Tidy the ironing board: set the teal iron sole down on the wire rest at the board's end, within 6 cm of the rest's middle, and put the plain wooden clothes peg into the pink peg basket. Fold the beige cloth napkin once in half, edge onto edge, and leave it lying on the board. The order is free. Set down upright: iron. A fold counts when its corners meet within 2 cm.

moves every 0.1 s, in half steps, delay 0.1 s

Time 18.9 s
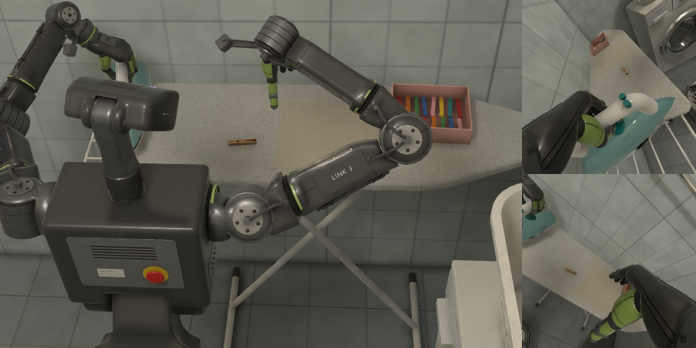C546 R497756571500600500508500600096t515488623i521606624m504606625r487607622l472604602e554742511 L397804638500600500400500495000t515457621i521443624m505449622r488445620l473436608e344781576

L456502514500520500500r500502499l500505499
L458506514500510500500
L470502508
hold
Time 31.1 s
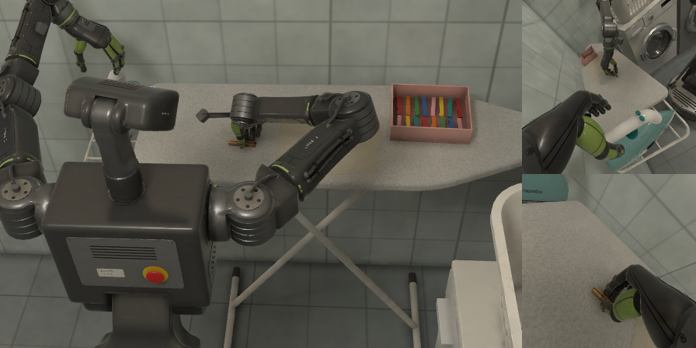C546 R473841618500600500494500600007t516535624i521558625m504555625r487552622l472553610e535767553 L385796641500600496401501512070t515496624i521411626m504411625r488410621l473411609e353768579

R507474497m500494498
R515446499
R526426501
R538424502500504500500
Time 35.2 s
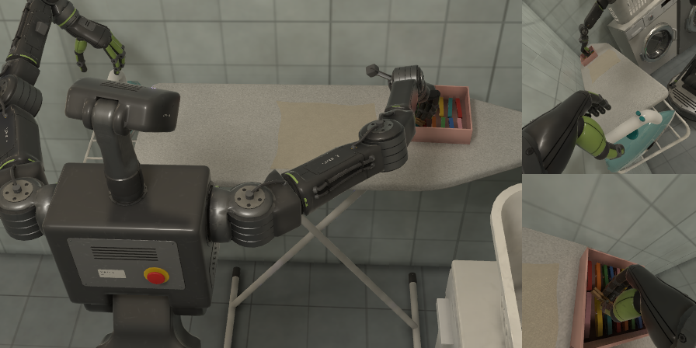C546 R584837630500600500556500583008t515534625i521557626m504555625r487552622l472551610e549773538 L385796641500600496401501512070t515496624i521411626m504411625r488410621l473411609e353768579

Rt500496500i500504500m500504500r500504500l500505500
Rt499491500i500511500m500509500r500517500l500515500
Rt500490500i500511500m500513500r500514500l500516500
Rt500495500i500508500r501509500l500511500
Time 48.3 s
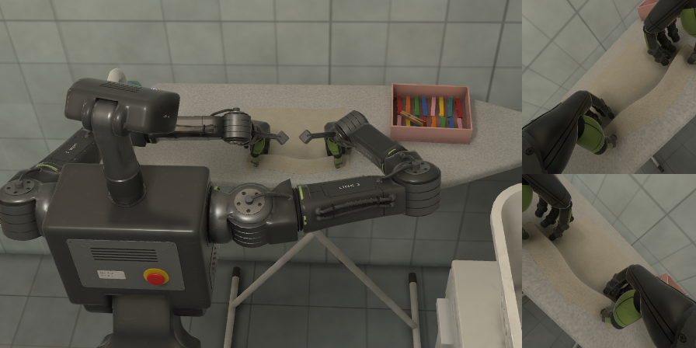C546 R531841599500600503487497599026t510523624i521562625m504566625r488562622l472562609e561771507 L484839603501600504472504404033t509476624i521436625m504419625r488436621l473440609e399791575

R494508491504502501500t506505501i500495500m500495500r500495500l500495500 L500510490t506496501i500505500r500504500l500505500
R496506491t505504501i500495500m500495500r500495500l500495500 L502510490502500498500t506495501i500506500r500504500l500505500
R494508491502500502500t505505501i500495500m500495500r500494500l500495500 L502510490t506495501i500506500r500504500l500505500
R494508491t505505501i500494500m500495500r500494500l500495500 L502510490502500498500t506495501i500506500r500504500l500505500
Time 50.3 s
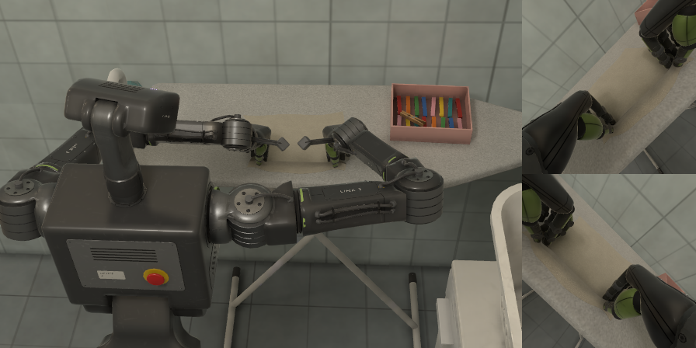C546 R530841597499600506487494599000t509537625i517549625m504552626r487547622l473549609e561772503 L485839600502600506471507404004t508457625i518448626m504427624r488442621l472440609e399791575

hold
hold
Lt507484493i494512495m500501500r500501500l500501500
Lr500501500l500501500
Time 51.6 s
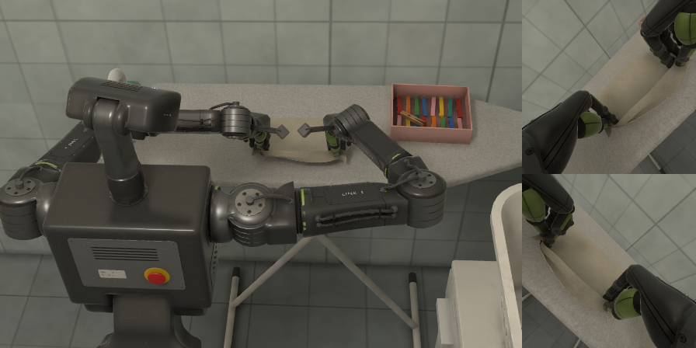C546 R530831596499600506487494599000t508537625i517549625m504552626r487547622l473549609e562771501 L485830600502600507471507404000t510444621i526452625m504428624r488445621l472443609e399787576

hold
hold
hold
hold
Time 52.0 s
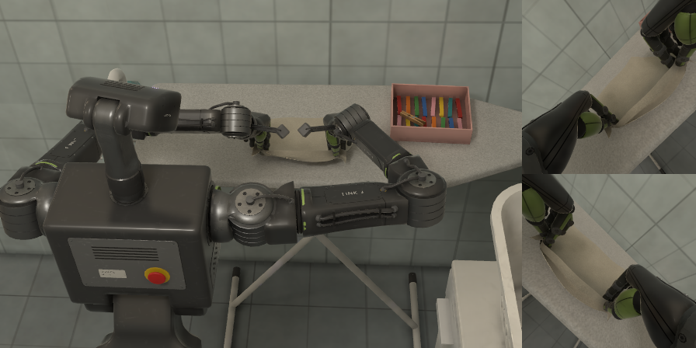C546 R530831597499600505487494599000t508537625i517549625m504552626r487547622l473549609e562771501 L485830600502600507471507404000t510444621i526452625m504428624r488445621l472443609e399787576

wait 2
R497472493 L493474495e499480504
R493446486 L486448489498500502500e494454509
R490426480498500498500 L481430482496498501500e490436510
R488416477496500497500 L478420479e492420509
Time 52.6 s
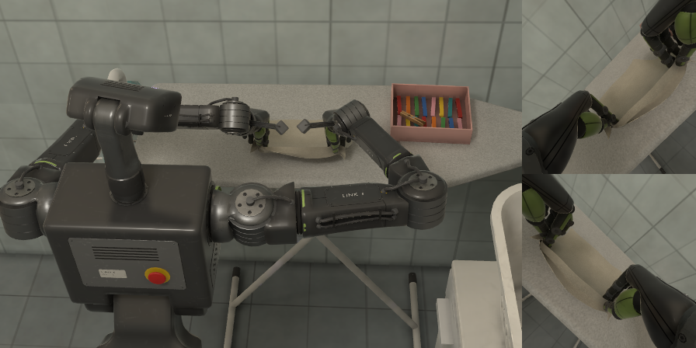C546 R529826596499600506487494599000t508537625i517549625m504552626r487547622l473549609e562771499 L484825599502600506471506404000t510444621i526452625m504428624r488445621l472443609e398782577

R490412478496500499500e499492496 L478414479498500502500e489410504
R490412478496500499500 L477414481496500501500e486410499
R491412476 L477416481496500501500e487412493
R491408476496500497500 L477414481495500503500e486408487
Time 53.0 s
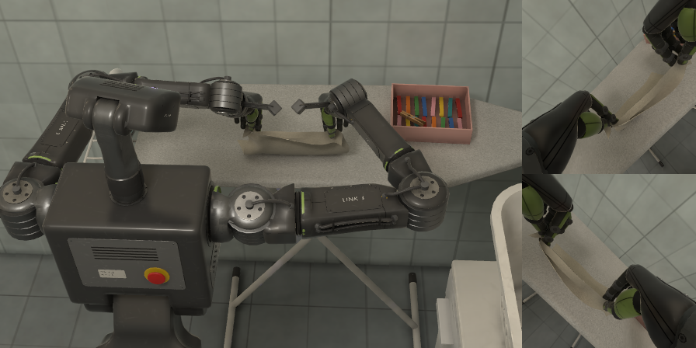C546 R526809591499600503487497599000t509537625i517549625m504552626r487547622l473549609e562770497 L480808595502600504472504404000t510444621i526452625m504428624r488445621l472443609e395764578

R490410478 L475414481e489412482
R490412478496500497500 L475416481496498501500e484414476
R494426480 L477428483e488434479
R497444485496500499500 L482446488498500502500e487452483
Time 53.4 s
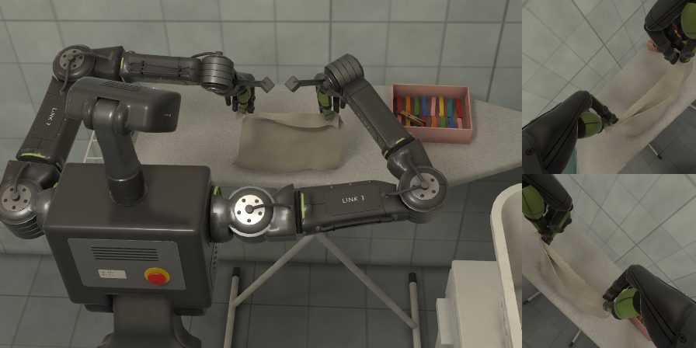C546 R523790587499600501487498599000t509537625i517549625m504552626r487547622l473549609e562766499 L477790590501600501472501404000t510444621i527451625m504428624r488445621l472443609e392745575

R502482500 L487486504e495480493
R505518517 L492520521
R506534532500500498500 L493536533
R507534538502500498500 L494538542502500500500
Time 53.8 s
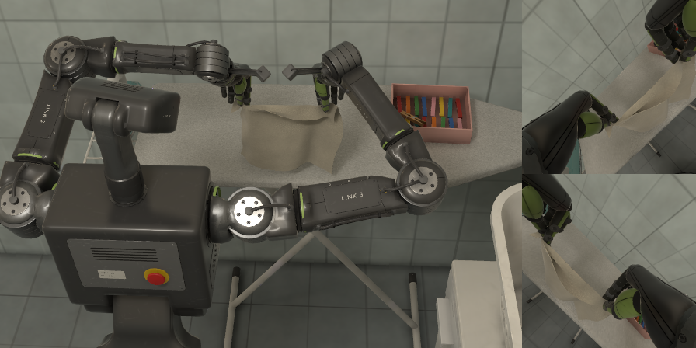C546 R522786587499600500487500599000t509537625i517549625m504552626r487547622l473549609e561764502 L476786590501600500472500404000t510443621i527450626m504428624r488445621l472443609e391740573

R507530544504500499500 L494532550504500501500
R508526551506500499500 L495528554506498499500
R509524555506500499500 L497526556506500499500
R509524557508500500500e495492527 L497526558506500499500
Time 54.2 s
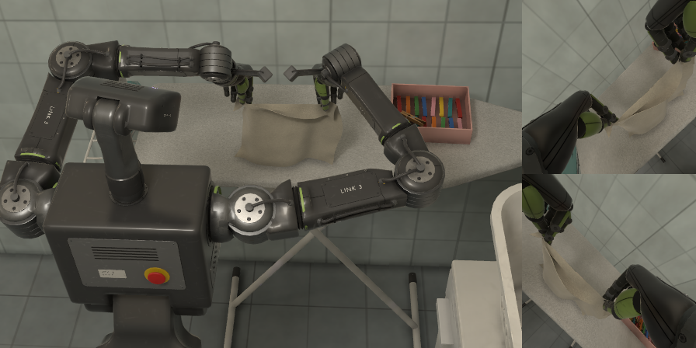C546 R523793597499600502486498599000t509537625i517549625m504552626r487547622l473549609e561764507 L476793600501600502472502404000t510444621i527450625m504428624r488445621l472443609e391746575

R509522557508502500500e492488531 L496526560509500498500
R509522557508502500500 L497526558509500498500e504542511
R509524557506500499500 L497526558506500499500
R509526555506500499500 L497528558506500499500
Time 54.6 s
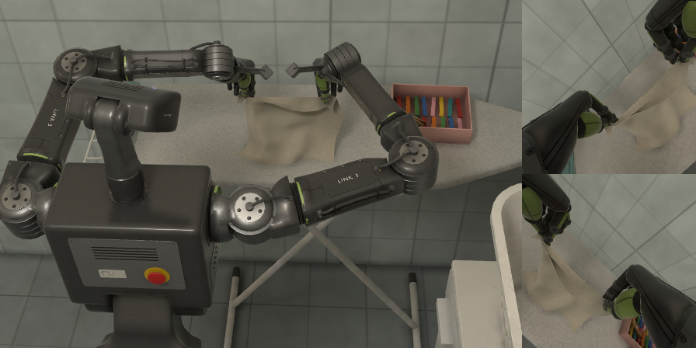C546 R524799610498600507487493599000t509537625i517549625m504552626r487547622l473549609e559762514 L477799613502600507472507404000t510444621i527451625m504428624r488445621l472443609e391752577

R509528555508502500500 L497530558507500497500
R508528553508502500500 L497530556507500497500e513538505
R508530553506500499500 L497532556508500500500e516546503
R508532553506500499500 L497534555508500500500e516544501
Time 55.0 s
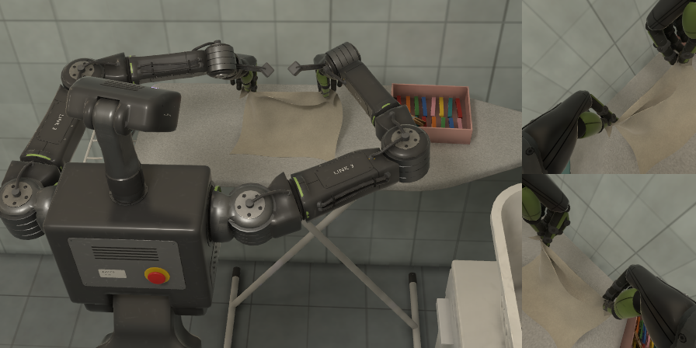C546 R525805622498599511487489598000t509537625i517549625m504552626r487547622l473549609e556762522 L478805626504599510472511405000t510444621i527451625m504428624r488445621l472443609e394759578

R508532553506502499500 L497534555507498497500
R508532551506502499500 L495534554507498497500
R507538544506500499500 L497540546
R506542534 L495544538
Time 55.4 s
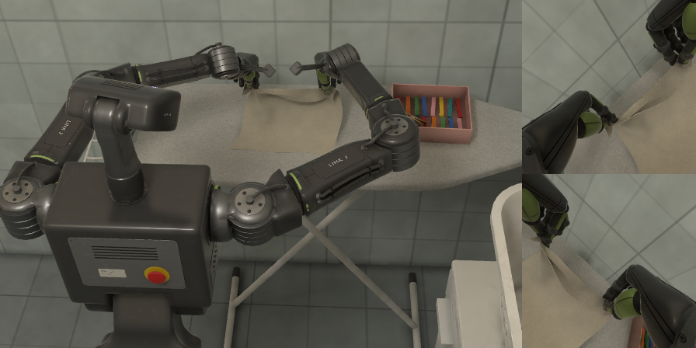C546 R526813634498599515487485598000t509537625i517549625m504552626r487547622l473549609e553763531 L479813637505599514472515405000t510444621i527451625m504428624r488445621l472443609e397767578

R505546517500500500500 L494548521
R504550503498502500500 L493552507500500502500
R502550490495502497500 L493552493495500503500e509538494
R502544480491500496500 L491546482491500502500e505536497
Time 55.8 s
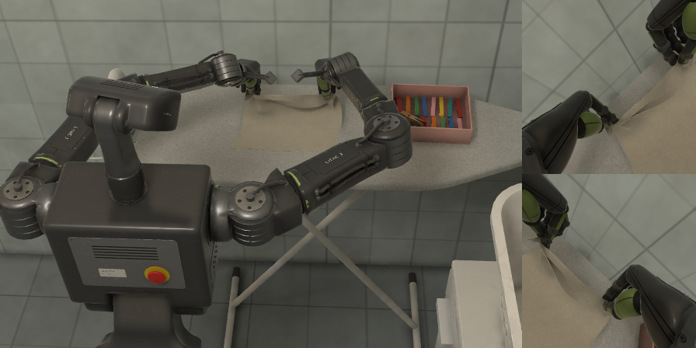C546 R526823639497599515487485598000t509537625i517549625m504552626r487547622l473549609e550767536 L479823642504599514472515405000t510444621i527451625m504428624r488445621l472443609e401774577

R502532470488500498500 L489534471489500504500
R501518465486500497500 L490520469487500504500
R501506474 L490508480
L492502490
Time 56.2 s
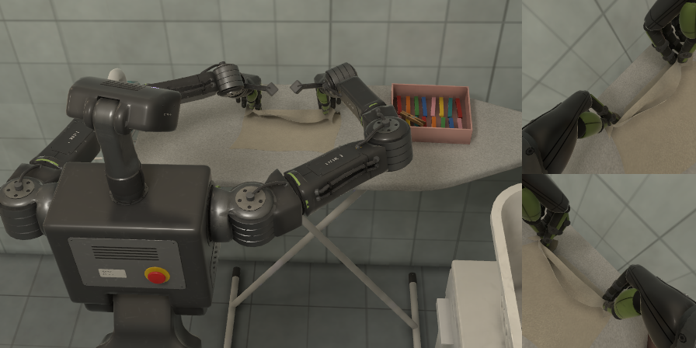C546 R526831634499600507486493599000t509537625i517549625m504552626r487547622l473549609e551769535 L479831637502600507472507404000t510444621i527451625m504428624r488445621l472443609e401779577

L492500498500500502500
hold
hold
R499496475498502500500 L487500481
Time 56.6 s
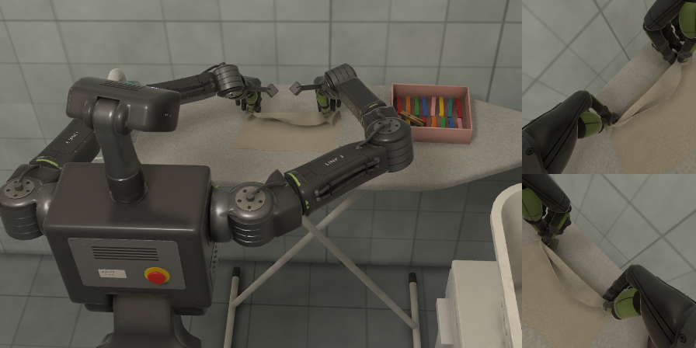C546 R526832633499600505486494599000t509537625i517549625m504552626r487547622l473549609e551769535 L479831636502600505471505404000t510444621i527451625m504428624r488445621l472443609e400779577

R497496455498504500500e516492469 L481500464500502500500
R495496442498506498500e520492459 L478500455
R494496438e522496453 L477500451498504502500
R496498438498504500500 L477502451
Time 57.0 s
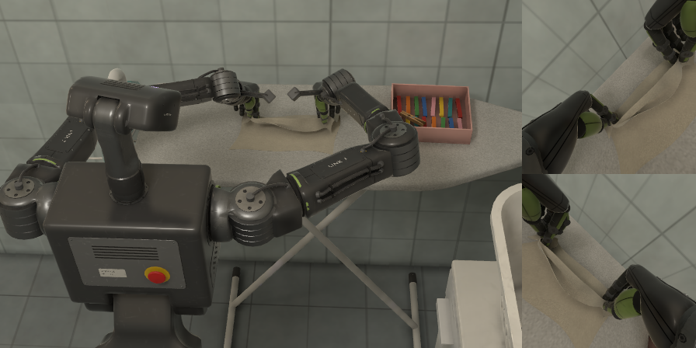C546 R525831625499600505488495599000t509537625i517549625m504552626r487547622l473549609e554768529 L477831630502600505470506405000t510444621i527451625m504428624r488445621l472443609e395779579

R498500438498506500500 L477502451498504502500
R498500438498506498500 L477504453500504502500
R497500442496504497500 L474506454
R501510465 L476510467500502502500
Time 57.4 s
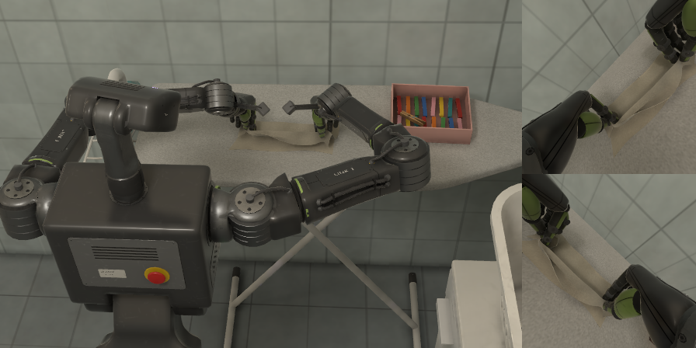C546 R522832613499600504492496600000t509537625i517549625m504552626r487547622l473549609e558768519 L475832619502600505467505406000t510443621i527450626m504428624r488445621l472443609e389779580

R504522491498502498500 L479518482
R505530505 L482526498
R506530511 L484530509e498508500
R506528513 L485528511500500502500
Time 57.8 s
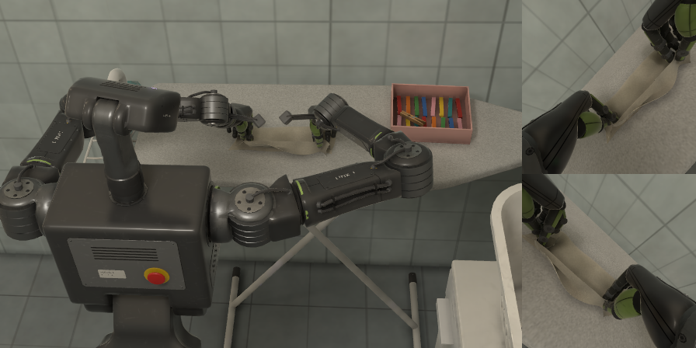C546 R521836609499600503492497600000t509537625i517549625m504552626r487547622l473549609e558770518 L473835613502600504466505406000t511443621i528450626m504428624r488445621l472443609e386781580

R506526511 L488524510
R505516505 L489516506500500502500
hold
hold
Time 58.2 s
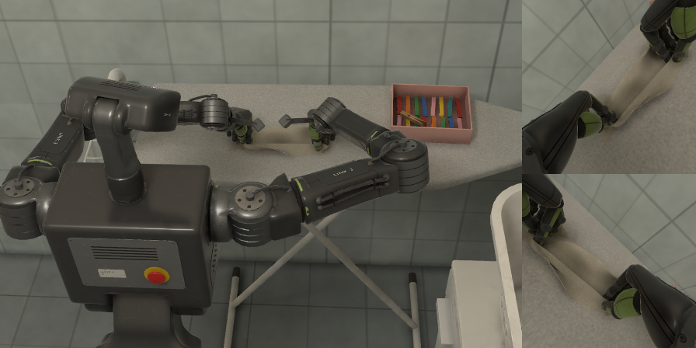C546 R521841612499600503492497600000t512537625i517550625m504551626r487547622l473549609e557771522 L473839615502600504466505406000t511443621i527450626m504428624r488445621l472443609e386783580

hold
hold
hold
hold
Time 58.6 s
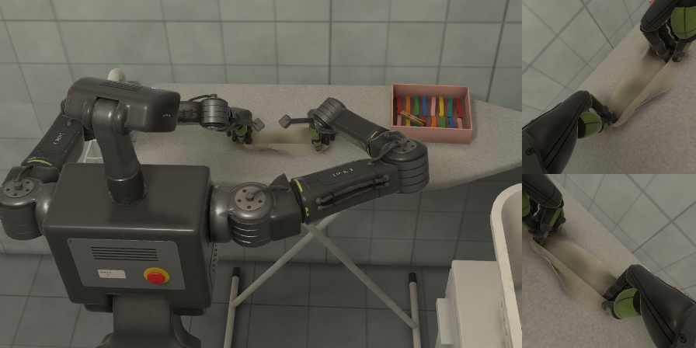C546 R521841612499600503492497600000t512537625i517550625m504551626r487547622l473549609e557771522 L473839615502600504466505406000t511443621i527450626m504428624r488445621l472443609e386783580

hold
R508504500t505524491i503487495m500494497l499501500 L489504506t506491496i493512495r500499500l500499500
R507502504t504514495i503494497m500500498r500506500l499505500 L490500508t505507501i494502498m500502500r500493501l499493501
R507502505t503501498i502509501m500508499r500512500l499512500 L490500510t503528505i495487501m500501501r500491500l498487500
R507502504t500495499i499511500m500510499l500515501 L490500508t503533504i497482500r500487500l500489500
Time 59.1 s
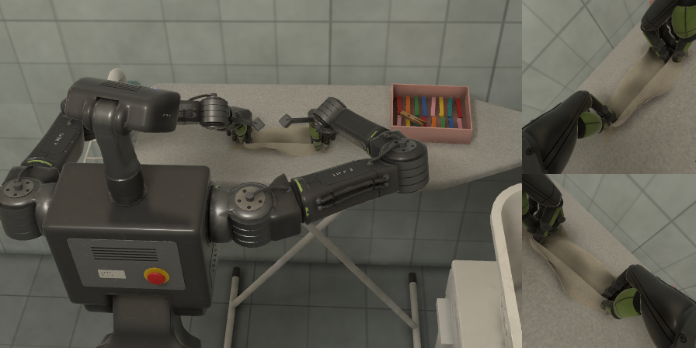C546 R521841613500600503492497600000t515537625i522551626m504552626r487548622l472550609e557771522 L473839616502600504466504406000t510443621i525449626m504428624r488443622l472441609e386783580

R506500501500502500500t499492500i500512500m500509500r500507499l502507500 L490500508t507531503i497480499l501492500
R502500498t499491501i500509499r500505500l501505500 L495500505i497482498r500492500l501494500
R500500498t499491501i500507499m500503500r500505500l500503499 L499500506t502509499i497486498
R500500500t499490501i500503500m500503501r500506500l499505500 L501500504t501505499e507514497
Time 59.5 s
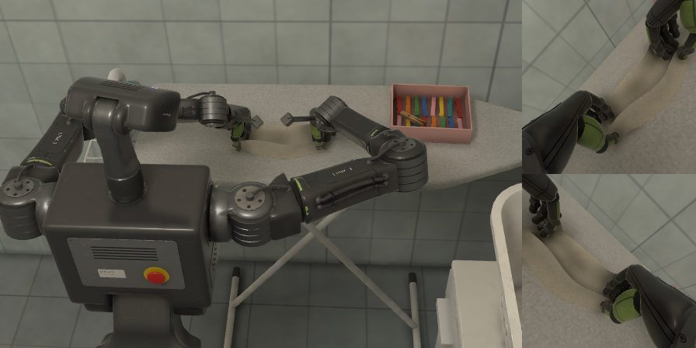C546 R522841614499600503493497600014t516534624i521563626m504562625r487560621l473562610e557771523 L471839618501600504466504406032t515477624i521430625m504428625r487430622l472429610e386783580

R500500502t499491500i500501500m500503500 L501500504i499495500
R500502502t499490500i500501500m500504500r500504500l500504500 L499500504t500494500i501498501m500501500r500502500l500502500
R500502502498500500500t499491501 L499502504t500483498i502505501m500503499
R498502502t499491501i500502500m500504500r500503500l500504500 L499502504t501472493i501513499m500506498
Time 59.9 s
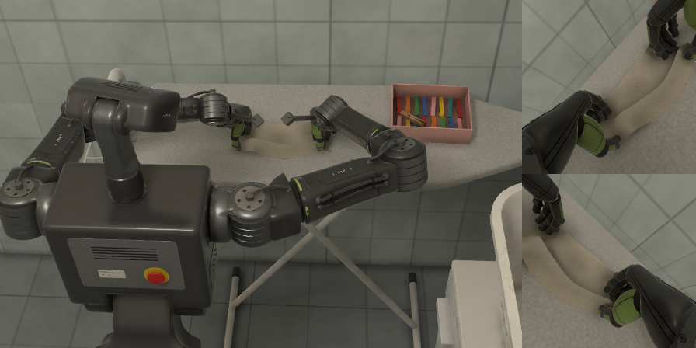C546 R523841614499600503493497600024t515527623i521566625m504565625r487566621l472567609e557771523 L472839619501600504466504406040t516481624i519422624m504429625r487428622l472426610e387784580

R498502502 L499504504t503467489i500517498m500508498r500501500
R498502502t499492500i500503500m500503500r500503500l500503500 L499504504t502482494i500511499r500502500l500502500
R500502500 L499502504t500499501i500504500r500504500l500504500
R500502500t499493500i500503500m500503500r500504500l500503500 L497500504498500500500t497529509i501491503m500492502r500498500l500498500
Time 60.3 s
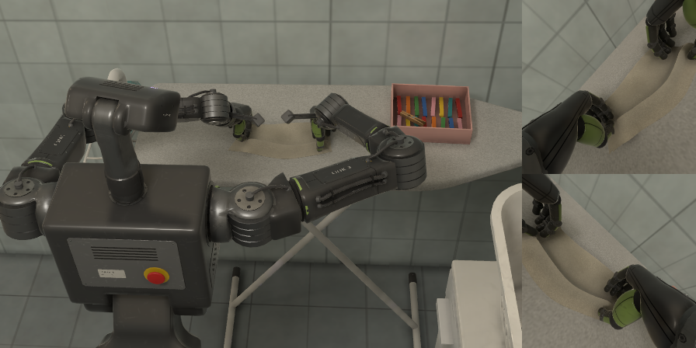C546 R522841615499600502493498600032t515522624i521569625m504569625r487569621l472571609e556771524 L472840620501600504466504406000t518449615i520437623m504436623r488431622l472428610e387785580

R498502502t499495501 L497500504i501488503m500489503
R497502504t499494501i500503500m500505500r500503500l500503500 L497500505i501487503m500488503r500496500
R497502504498500500500t499495501r500502500 L497504505t500512502i501489502m500492502
R498502502t499495500i500503500m500504500r500503500l500503500 L495504507t500510501m500498500
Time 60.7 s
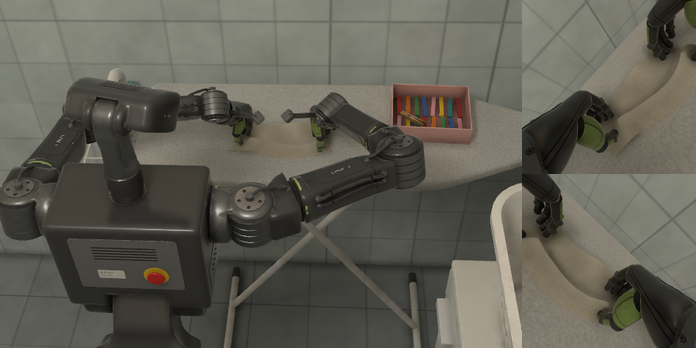C546 R523841616499600502493498600040t515517624i521572625m504572625r487573621l472574609e556771525 L472839621502600503466504406026t515471623i521432625m504428626r487429622l472427610e388785580

R500502502t500496500 L495504507t499510501i500491501
R499502504t500495500i500503500m500503500r500503500l500504500 L495506507t499510501
Rt500497500 L497506505m500499500
R498502502t500496501i500504501m500504501r500503500l500503500 L495506505t498510500i500492500m500497500r500497500l500497500
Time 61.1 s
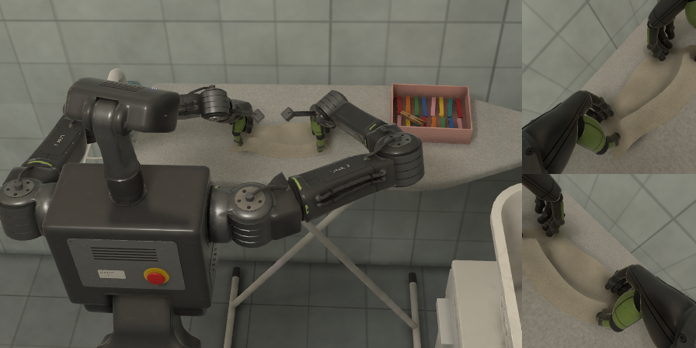C546 R523841617499600501493499600046t515514624i521575625m504576625r487576622l472578609e555771526 L472839623502600503466504406035t516477624i521427626m504427625r487428622l472427610e388784580

R497502504t500497501 L495506505500500502500t498509500
R497502504t499497500i500503500m500505501r500504500l500503500 L495506507t497511500i500493500m500495500r500495500l500495500
R498502502 L495506505498500502500t497510501i500499500
R498502502t499498499i500503499m501506500r500503500l500504500 L495506505t497511500m500494500r500495500l500495500
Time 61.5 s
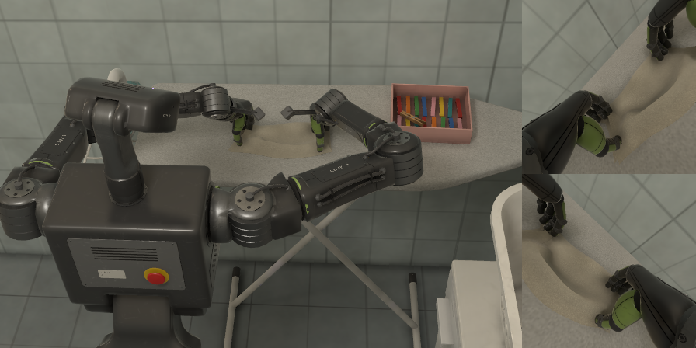C546 R523841618499600501493499600054t515510625i521579626m504579625r487579622l472581609e555771527 L472839624501600503466503406046t517483624i521419626m504424625r487425622l472423610e389784579

R499502504i500503500m501506500r500502500 L495506505t497509500i500503499r500497500
R499502504t500498500i500504500m500508500r500503500l501503500 L495506505t497510500i500500499m500493501r500495500l500495500
R497502504 L495504503t497507500i500499500m500493501r500497500
R497502504t499499500i500503500m500507500r500503500l500503500e496494509 L495504505t497508499i500496500m500491500r500495500l500496500e502506498
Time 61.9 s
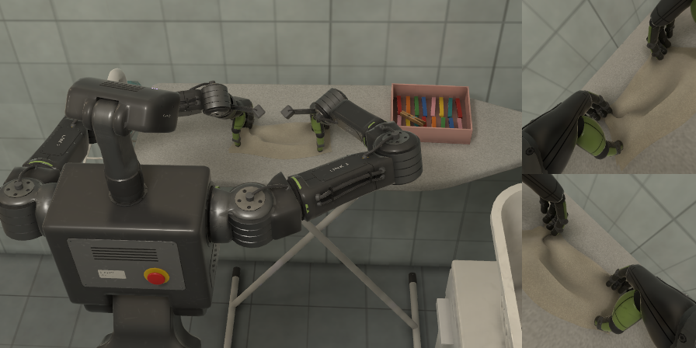C546 R523841619499600501494499600060t515507624i521582625m505583625r487582622l472585609e555771528 L472839626501600501466502406056t515491624i521420625m504421625r487420622l472418610e389784579

R499502504l500502500 L497504505t498505499m499491500r500497500e504500499
R499502504t499499500i500503500m500506500r500503500l500502500 L497504505t498506499i500495500m499489500r500495500l500496500
R497500504m500505501r500503500l500501500 L497504505t498503500m499492500r500497500
R497500504t499499500i500503500m499506501r500504500l500503499 L499504506t498504500i500495500m500492500r500495500
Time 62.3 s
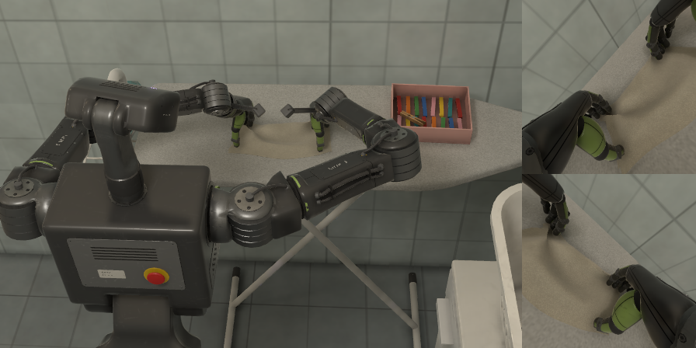C546 R523841620499600501494499600067t515505624i521585625m505588625r487585622l472588609e554770529 L472840627501600501466502406068t514497624i521416625m504412625r487415622l472413610e390784579

R497500504 L499502506l500498499
R497502504498498500500t499498500i500503500m499506500r500503500l500503499 L497502505i500496500m500495500r500496500l500496499
R497502504 L499502506m500497500
R497502504i500502500 L499502506t499498500i500502500r500502500l500501500
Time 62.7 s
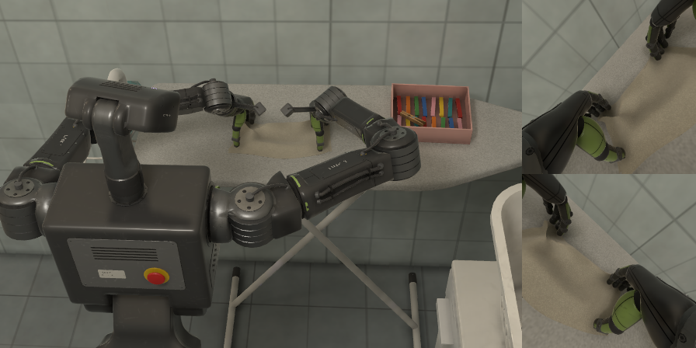C546 R522841621500600501493499600071t515503624i521588625m504589625r487589622l473590609e554770530 L473840628500600501466501406079t515502624i521411625m504404625r487410622l472410609e391784579

Rm500506501 Lt500489501i499506500m500504500r500505500l500504501
R498500500500500500500 Lt501480501i499510500m500506500
Rt500500501 Lt502473500i499512500m501508500
Rt500501501 Lt502479500i500508500r500502500l500503500
